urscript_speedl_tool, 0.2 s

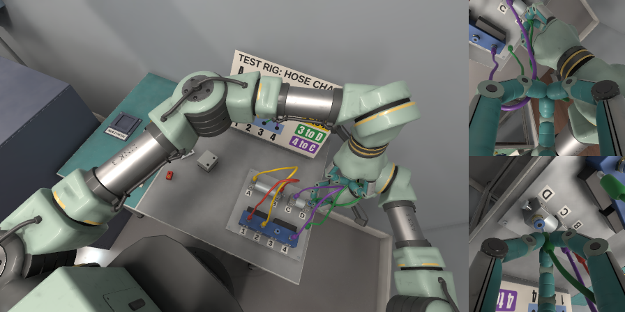R 330 658 198, -31 95 6, -95 -31 9, 8, tips 0 -12 145, 11 6 146, -10 6 146. L 317 453 180, 32 94 -12, 65 -12 75, 1, tips 0 8 134, 7 -4 135, -8 -5 134. Base. Camera 765, 8 88 47, 100 -9 0

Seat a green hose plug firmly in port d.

speedl(in_tool([-0.002, -0.005, 0.015, 0.23, 0.06, 0.01]), a=5) # right
rq_move(255) # right
set_thumb([0.000, 0.000, 0.000]) # right
set_index([0.000, 0.000, 0.000]) # right
set_middle([0.000, 0.000, 0.000]) # right
speedl(in_tool([0.003, -0.001, -0.001, 0.00, 0.00, 0.00]), a=5) # left
rq_move(255) # left
set_thumb([0.000, 0.000, 0.000]) # left
set_index([0.000, 0.000, 0.000]) # left
set_middle([0.000, 0.000, 0.000]) # left
set_base([0.000, 0.000, 0.00])
